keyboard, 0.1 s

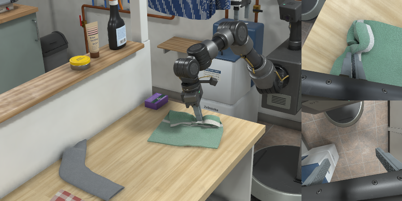R 426 673 2236, 0 100 0, -57 0 -82, 110. L 151 846 1549, 23 97 -2, -26 4 -97, 5. Camera 879, -2 44 90, 100 4 0

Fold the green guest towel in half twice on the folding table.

L> d1 r2 w1 k1 z15
